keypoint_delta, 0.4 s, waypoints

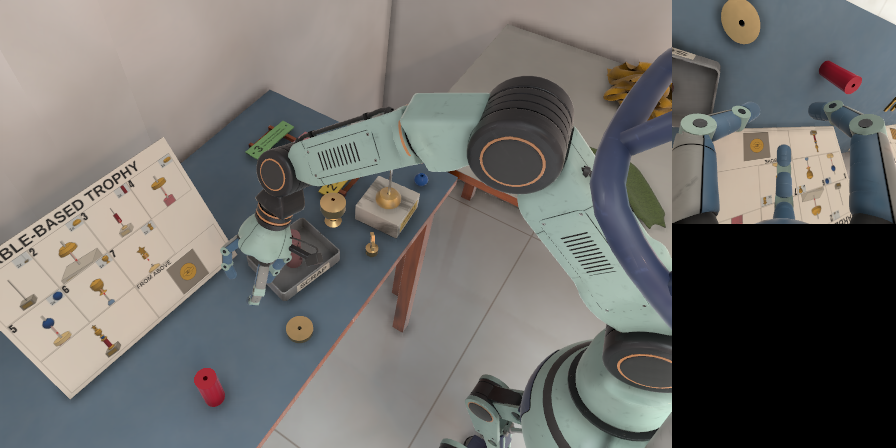R -151 818 496, -32 92 -24, -73 -40 -55, 59, tips 0 -37 147, 33 19 146, -33 19 146. Base. Camera 976, 0 79 61, 100 0 0

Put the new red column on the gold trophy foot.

R432536368497499490509494480t500501499i501500500m499500500
